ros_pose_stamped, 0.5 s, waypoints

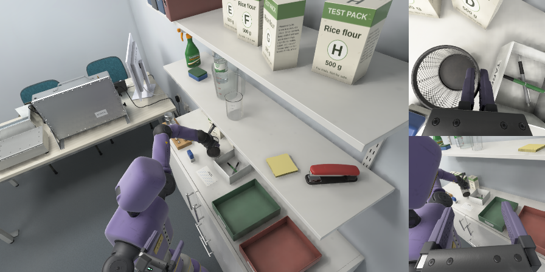R 216 -84 472, 8 99 -7, 100 -9 -4, 68. L 129 610 114, 28 51 -81, 89 -46 1, 6. Camera 471 -294 1105, -30 66 -69, 95 30 -13
right_pose: {position: {x: 0.2159, y: -0.0844, z: 0.4721}, orientation: {x: -0.550, y: -0.483, z: -0.491, w: 0.472}}
right_gripper: {position: 0.0680}
left_pose: {position: {x: 0.1293, y: 0.6096, z: 0.1144}, orientation: {x: -0.813, y: -0.494, z: -0.265, w: 0.154}}
left_gripper: {position: 0.0065}

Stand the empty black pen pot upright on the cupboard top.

right_pose: {position: {x: 0.2153, y: -0.0846, z: 0.4723}, orientation: {x: -0.549, y: -0.484, z: -0.492, w: 0.472}}
left_pose: {position: {x: 0.1293, y: 0.6088, z: 0.0876}, orientation: {x: -0.813, y: -0.495, z: -0.264, w: 0.155}}
left_gripper: {position: 0.0000}
